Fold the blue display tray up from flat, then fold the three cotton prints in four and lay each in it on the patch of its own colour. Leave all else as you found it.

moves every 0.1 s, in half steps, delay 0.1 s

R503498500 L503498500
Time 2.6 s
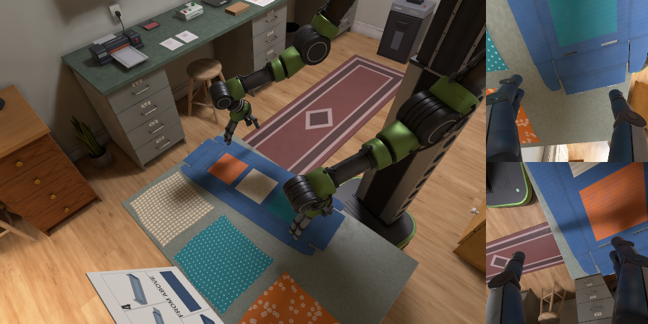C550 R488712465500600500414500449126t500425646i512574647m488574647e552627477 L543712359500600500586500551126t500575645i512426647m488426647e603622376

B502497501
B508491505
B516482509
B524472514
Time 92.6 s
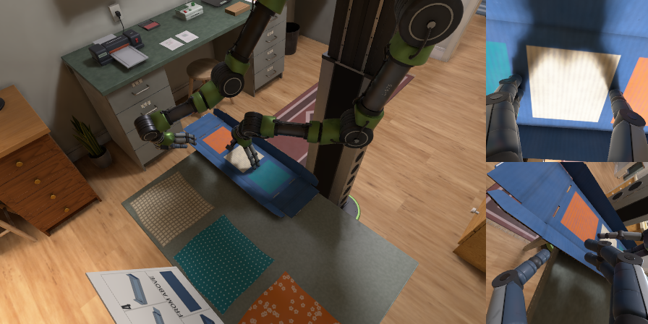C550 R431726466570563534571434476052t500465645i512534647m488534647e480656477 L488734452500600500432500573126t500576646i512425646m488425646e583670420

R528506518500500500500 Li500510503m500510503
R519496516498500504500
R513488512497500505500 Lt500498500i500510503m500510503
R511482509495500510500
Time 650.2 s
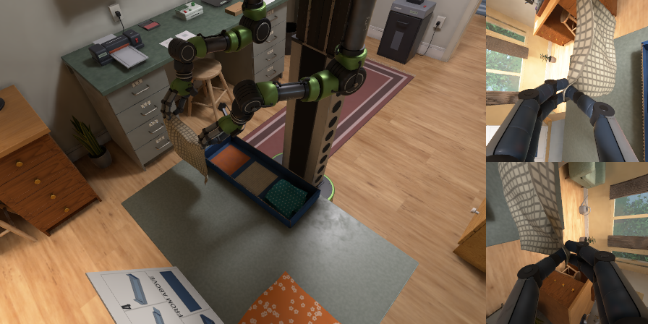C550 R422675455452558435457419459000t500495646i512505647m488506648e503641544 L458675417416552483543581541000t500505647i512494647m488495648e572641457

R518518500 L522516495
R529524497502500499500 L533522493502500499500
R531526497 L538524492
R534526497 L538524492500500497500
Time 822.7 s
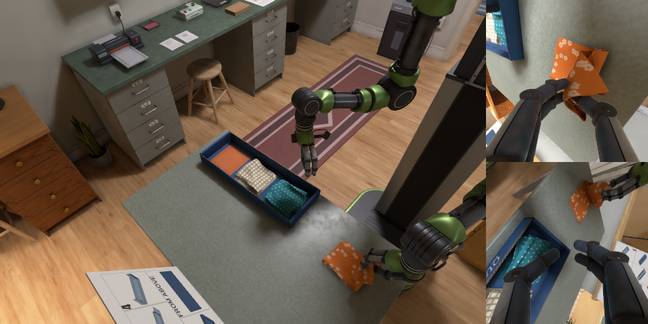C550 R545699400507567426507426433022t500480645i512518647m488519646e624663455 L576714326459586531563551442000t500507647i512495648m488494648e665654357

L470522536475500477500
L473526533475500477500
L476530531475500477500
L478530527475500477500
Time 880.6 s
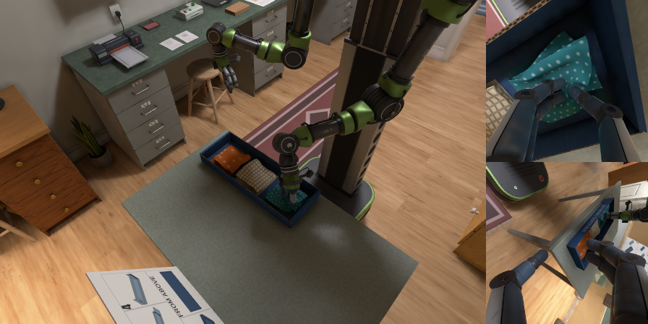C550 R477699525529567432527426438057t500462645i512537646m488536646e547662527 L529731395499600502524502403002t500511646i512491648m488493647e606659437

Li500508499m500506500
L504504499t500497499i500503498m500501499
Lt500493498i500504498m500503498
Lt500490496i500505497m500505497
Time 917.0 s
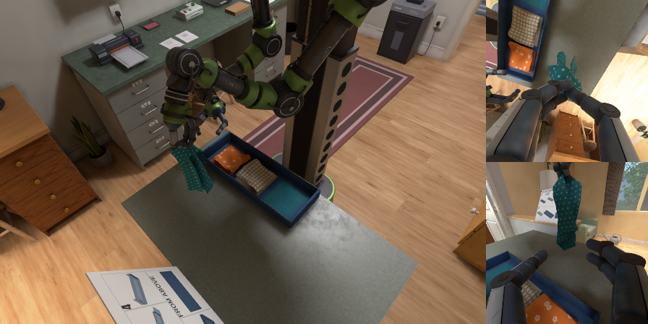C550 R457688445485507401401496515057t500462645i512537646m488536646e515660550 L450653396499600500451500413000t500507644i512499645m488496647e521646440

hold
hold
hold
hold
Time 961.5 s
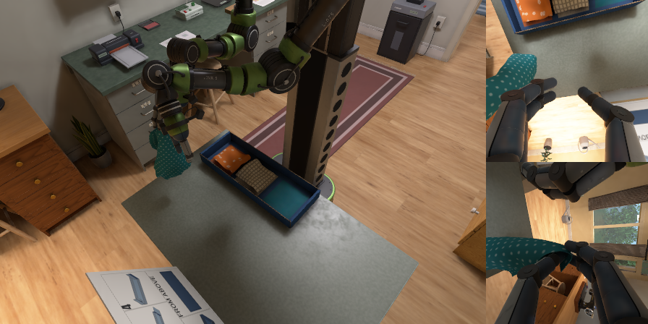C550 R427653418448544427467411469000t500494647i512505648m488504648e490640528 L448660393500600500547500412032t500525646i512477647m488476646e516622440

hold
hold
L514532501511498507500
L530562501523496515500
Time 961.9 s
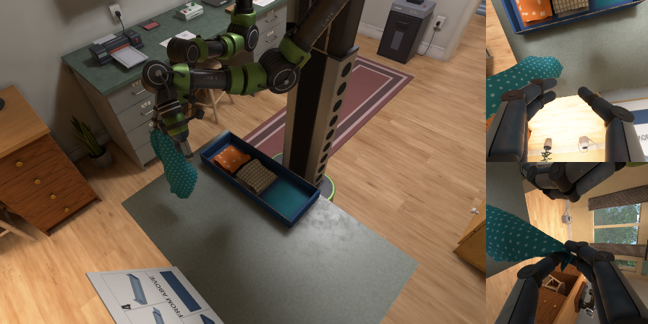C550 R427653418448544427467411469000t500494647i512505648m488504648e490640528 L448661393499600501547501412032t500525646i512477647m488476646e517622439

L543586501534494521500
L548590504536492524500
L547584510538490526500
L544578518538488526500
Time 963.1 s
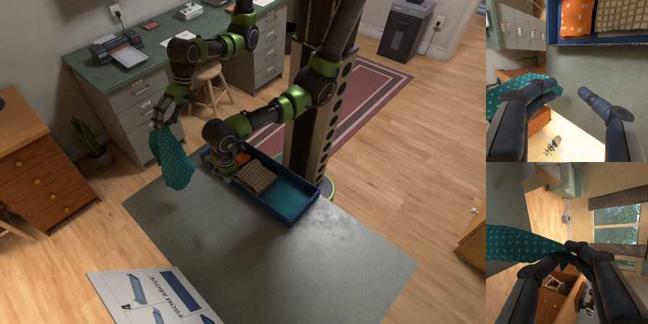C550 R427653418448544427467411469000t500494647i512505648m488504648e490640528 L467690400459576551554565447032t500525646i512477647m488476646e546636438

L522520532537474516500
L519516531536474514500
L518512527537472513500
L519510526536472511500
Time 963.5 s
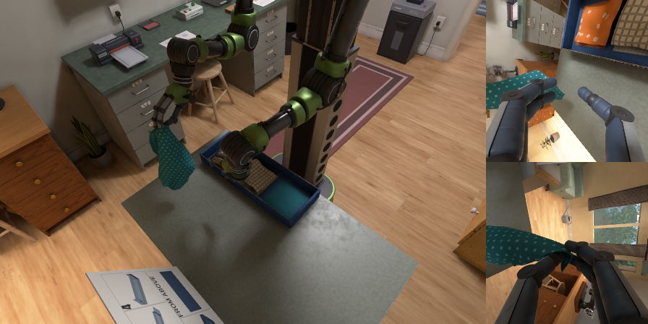C550 R427653418448544427467411469000t500494647i512505648m488504648e490640528 L470692405445561557554578469032t500525646i512477647m488476646e552638440

L518506521536472511500
L518504519537472510500
L519500516536470509500
L519498513536470509500
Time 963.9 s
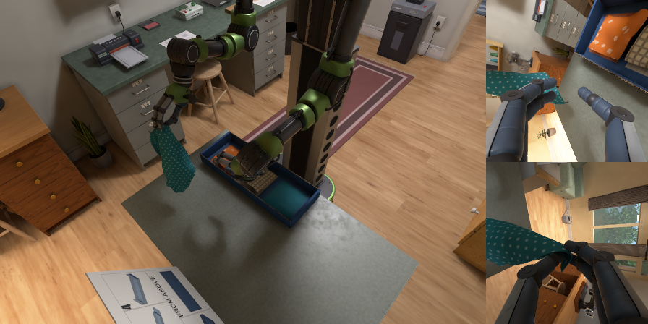C550 R427653418448544427467411469000t500494647i512505648m488504648e490640528 L473693407433545558552585495032t500525646i512477647m488476646e557639442

L513496515535470507500
L506496519535470507500
L503496521536470506500
L500494521536470506500
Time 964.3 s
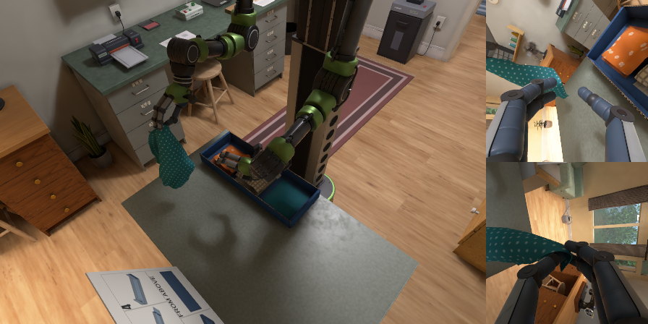C550 R427653418448544427467411469000t500494647i512505648m488504648e490640528 L474691409422531553548586520032t500525646i512477647m488476646e561640445

L500494518536470506500
L500492516535470504500
L502492512537470503500
L503492510537470503500
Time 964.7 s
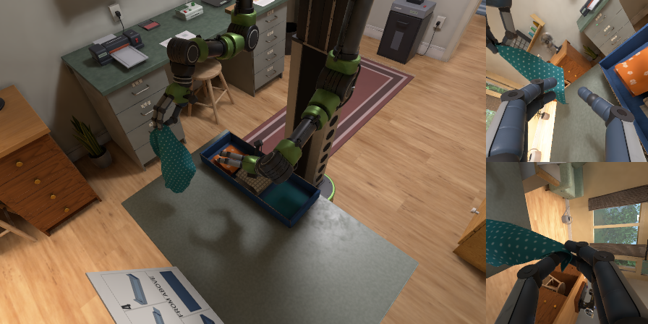C550 R427653418448544427467411469000t500494647i512505648m488504648e490640528 L474690411413520545541580544032t500525646i512477647m488476646e564641448

L505492506537470503500
L505494506537470503500
L499494511537470503500
L493496516537470500500
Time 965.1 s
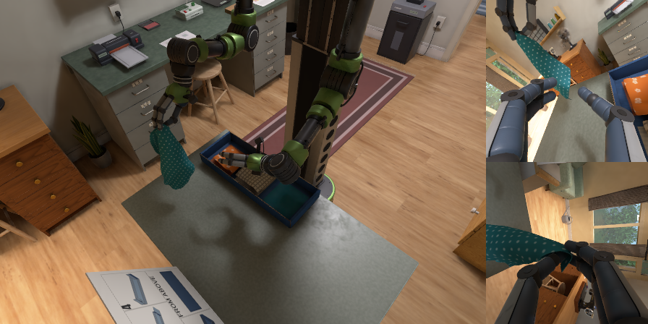C550 R427653418448544427467411469000t500494647i512505648m488504648e490640528 L475688412406510532530569566032t500525646i512477647m488476646e567641452

L488496520537470500500
L487496522537470500500
L488498520537470500500
L489500518537472500500
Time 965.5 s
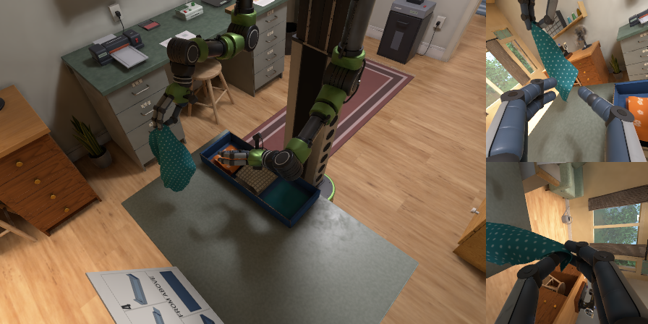C550 R427653418448544427467411469000t500494647i512505648m488504648e490640528 L473687414402505518518554582032t500525646i512477647m488476646e571641457

L491502518537472500500
L490502516537472500500
L490504519537472500500
L487502522537472500500
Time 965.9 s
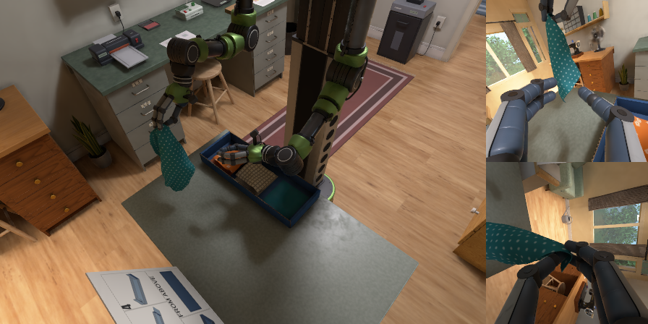C550 R427653418448544427467411469000t500494647i512505648m488504648e490640528 L472687416400503503504535593032t500525646i512477647m488476646e574641461

L487506524538472499500
L487506524538472499500
L488508526540472500500
L489510525537474500500
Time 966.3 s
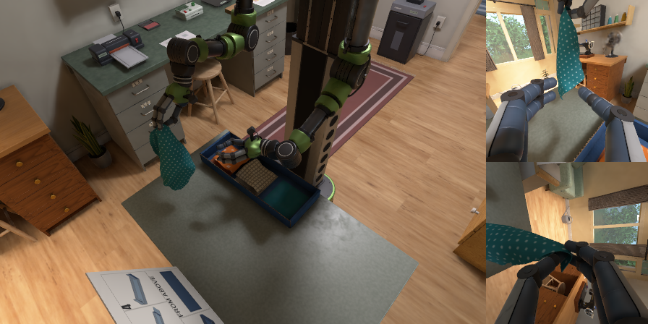C550 R427653418448544427467411469000t500494647i512505648m488504648e490640528 L470688419401505488489515598032t500525646i512477647m488476646e579641464

L493508519527480501500
hold
hold
hold
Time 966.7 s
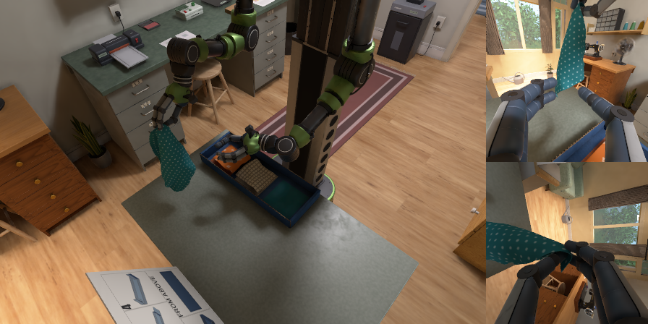C550 R427653418448544427467411469000t500494647i512505648m488504648e490640528 L469689420402507481481503598032t500525646i512477647m488476646e581640465

hold
hold
hold
hold
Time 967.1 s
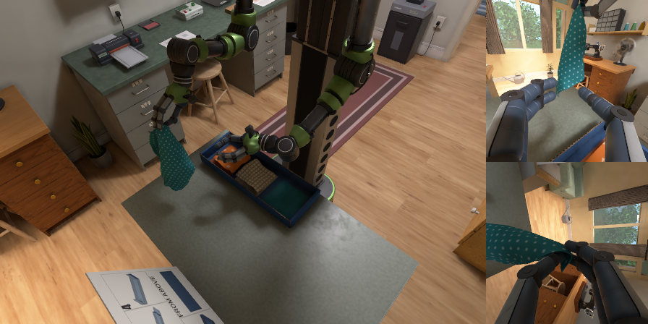C550 R427653418448544427467411469000t500494647i512505648m488504648e490640528 L469689420402506480481503598032t500525646i512477647m488476646e581640465

hold
hold
hold
hold
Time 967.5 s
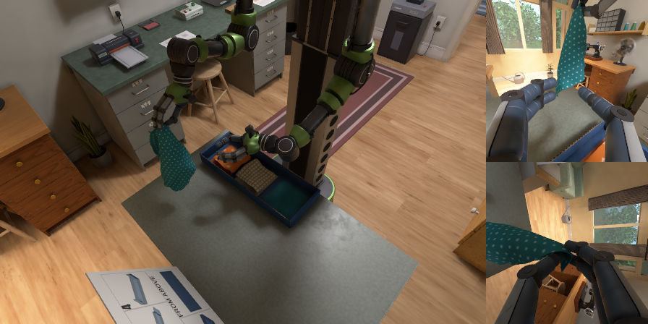C550 R427653418448544427467411469000t500494647i512505648m488504648e490640528 L470689421402506480481503598032t500525646i512477647m488476646e581640465

hold
hold
hold
hold
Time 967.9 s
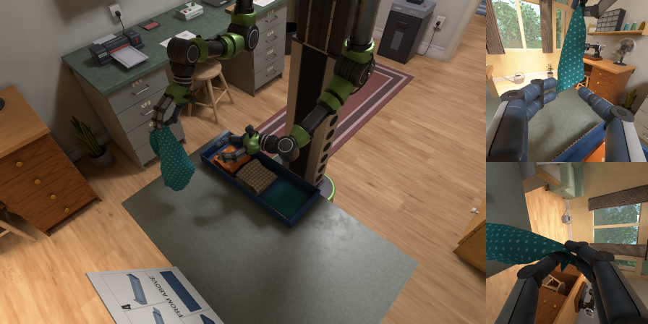C550 R427653418448544427467411469000t500494647i512505648m488504648e490640528 L469689420402506480481503598032t500525646i512477647m488476646e581640465

hold
hold
hold
hold
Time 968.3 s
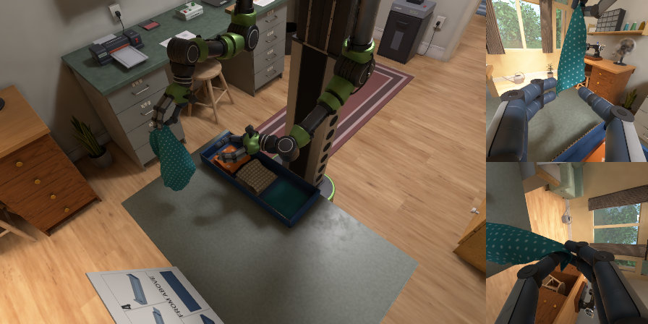C550 R427653418448544427467411469000t500494647i512505648m488504648e490640528 L469689420402506480481503598032t500525646i512477647m488476646e581640465

hold
hold
hold
hold
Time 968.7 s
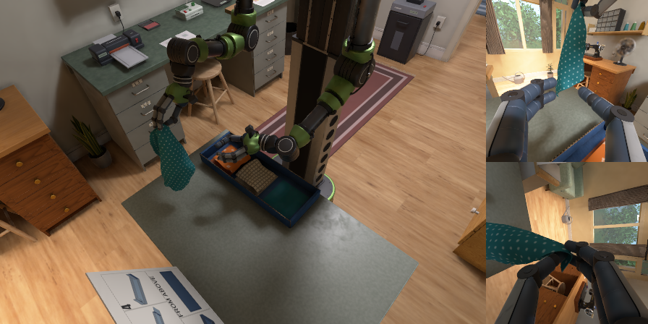C550 R427653418448544427467411469000t500494647i512505648m488504648e490640528 L469689420402506480481503598032t500525646i512477647m488476646e581640465

hold
hold
hold
hold
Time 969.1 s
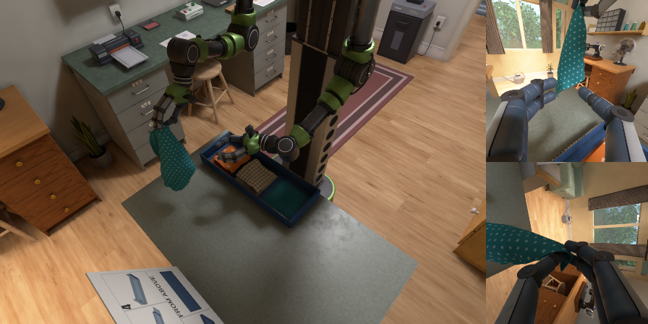C550 R427653418448544427467411469000t500494647i512505648m488504648e490640528 L469689420402506480481503598032t500525646i512477647m488476646e581640465

hold
hold
hold
hold
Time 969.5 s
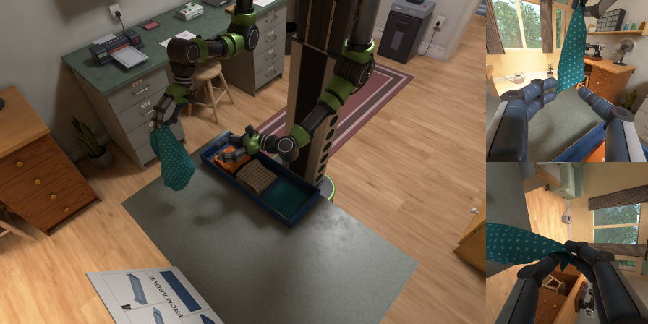C550 R427653418448544427467411469000t500494647i512505648m488504648e490640528 L469689420402506480481503598032t500525646i512477647m488476646e581640465

hold
hold
hold
hold
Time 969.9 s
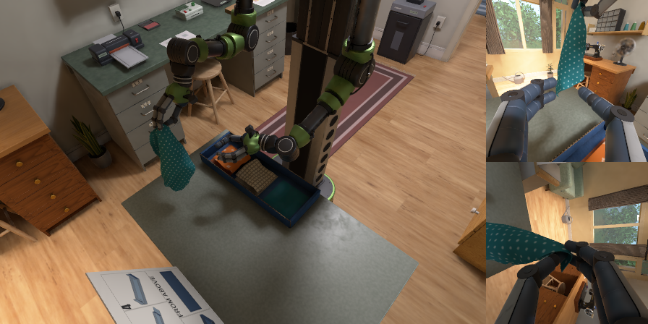C550 R427653418448544427467411469000t500494647i512505648m488504648e490640528 L469689420402506480481503598032t500525646i512477647m488476646e581640465

hold
hold
hold
hold
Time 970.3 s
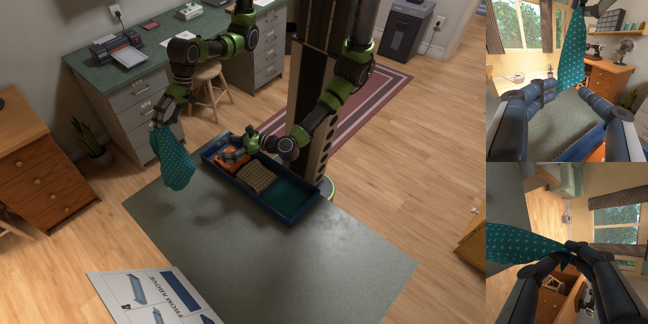C550 R427653418448544427467411469000t500494647i512505648m488504648e490640528 L469689420402506480481503598032t500525646i512477647m488476646e581640465

hold
hold
hold
hold
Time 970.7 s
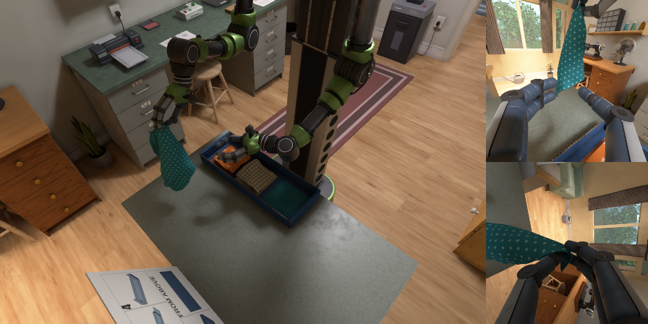C550 R427653418448544427467411469000t500494647i512505648m488504648e490640528 L469689420402506480481503598032t500525646i512477647m488476646e581640465

hold
hold
hold
hold
hold
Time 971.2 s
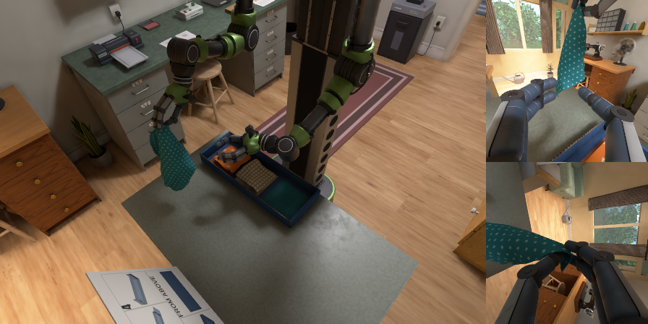C550 R427653418448544427467411469000t500494647i512505648m488504648e490640528 L469689420402506480481503598032t500525646i512477647m488476646e581640465

hold
hold
hold
hold
hold
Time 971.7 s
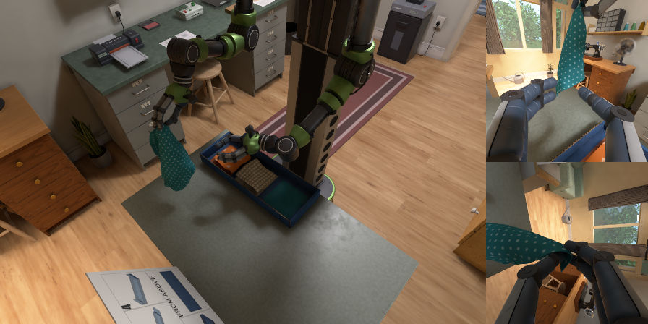C550 R427653418448544427467411469000t500494647i512505648m488504648e490640528 L469689420402506480481503598032t500525646i512477647m488476646e581640465

hold
hold
hold
hold
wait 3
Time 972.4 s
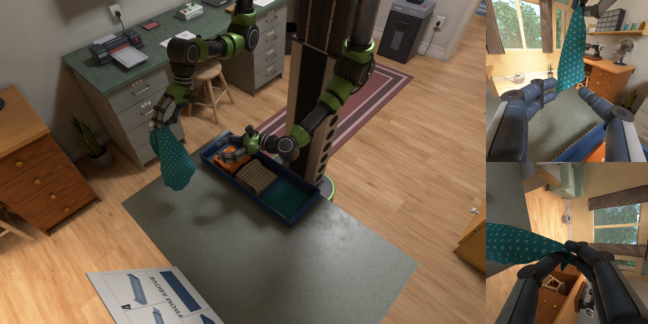C550 R427653418448544427467411469000t500494647i512505648m488504648e490640528 L469689420402506480481503598032t500525646i512477647m488476646e581640465

hold
hold
hold
hold
hold
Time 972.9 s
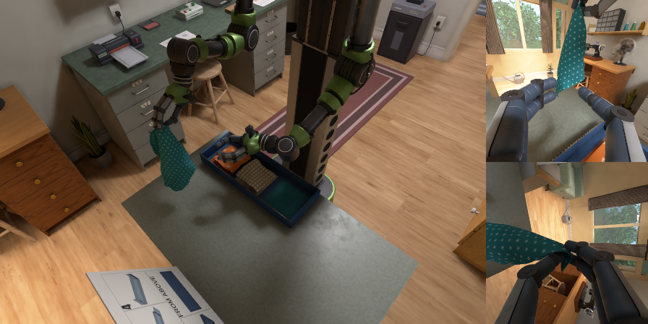C550 R427653418448544427467411469000t500494647i512505648m488504648e490640528 L469689420402506480481503598032t500525646i512477647m488476646e581640465

hold
hold
hold
hold
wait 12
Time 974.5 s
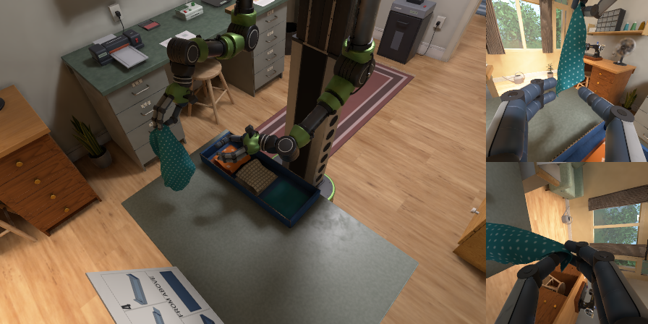C550 R427653418448544427467411469000t500494647i512505648m488504648e490640528 L469689420402506480481503598032t500525646i512477647m488476646e581640465

hold
hold
hold
hold
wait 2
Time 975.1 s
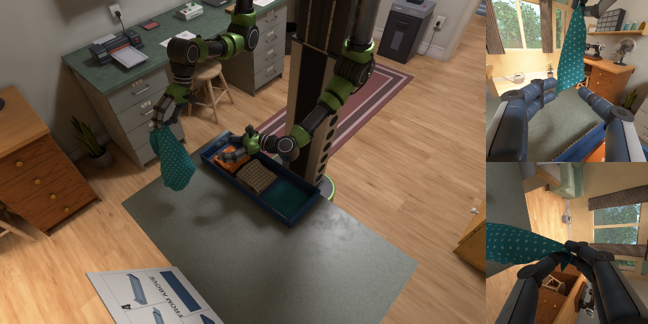C550 R427653418448544427467411469000t500494647i512505648m488504648e490640528 L469689420402506480481503598032t500525646i512477647m488476646e581640465

hold
hold
hold
hold
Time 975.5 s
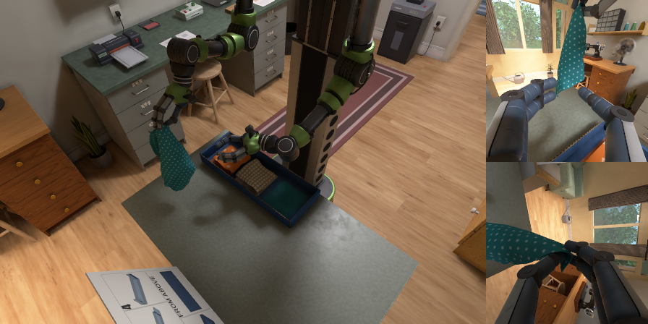C550 R427653418448544427467411469000t500494647i512505648m488504648e490640528 L469689420402506480481503598032t500525646i512477647m488476646e581640465

hold
hold
hold
hold
hold
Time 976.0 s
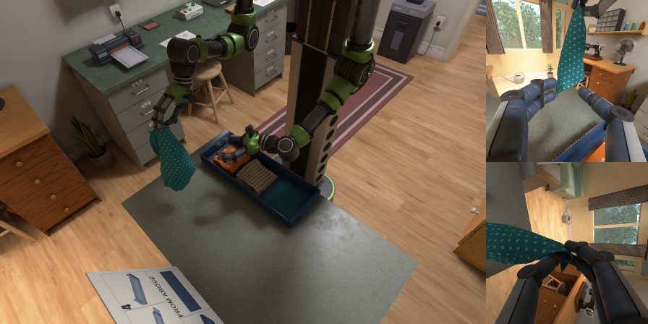C550 R427653418448544427467411469000t500494647i512505648m488504648e490640528 L469689420402506480481503598032t500525646i512477647m488476646e581640465

hold
hold
hold
hold
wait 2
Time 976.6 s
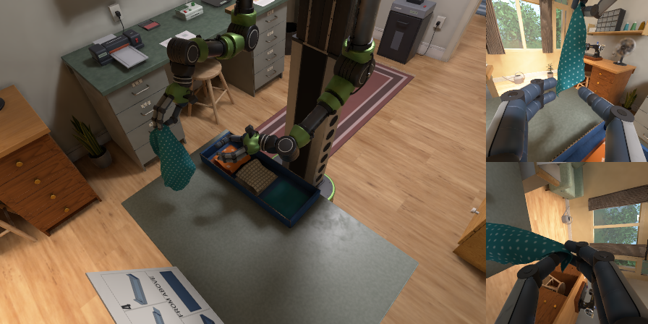C550 R427653418448544427467411469000t500494647i512505648m488504648e490640528 L469689420402506480481503598032t500525646i512477647m488476646e581640465

hold
hold
hold
hold
hold
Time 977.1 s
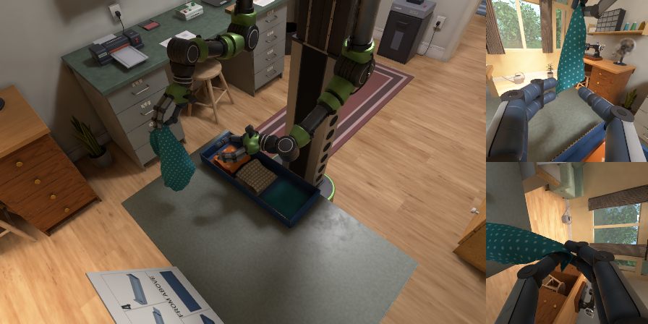C550 R427653418448544427467411469000t500494647i512505648m488504648e490640528 L469689420402506480481503598032t500525646i512477647m488476646e581640465

hold
hold
hold
hold
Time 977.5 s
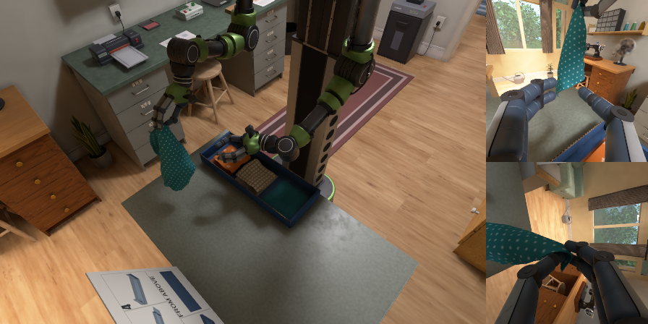C550 R427653418448544427467411469000t500494647i512505648m488504648e490640528 L469689420402506480481503598032t500525646i512477647m488476646e581640465

hold
hold
hold
hold
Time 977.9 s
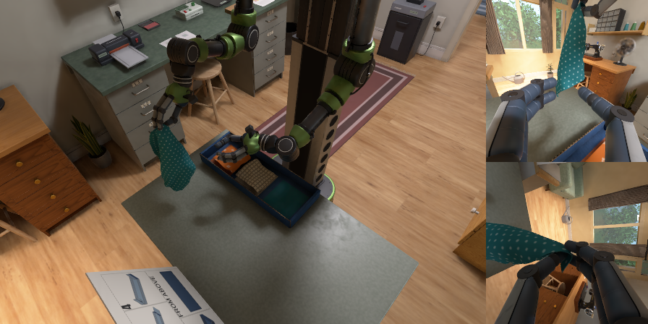C550 R427653418448544427467411469000t500494647i512505648m488504648e490640528 L469689420402506480481503598032t500525646i512477647m488476646e581640465

hold
hold
hold
hold
hold
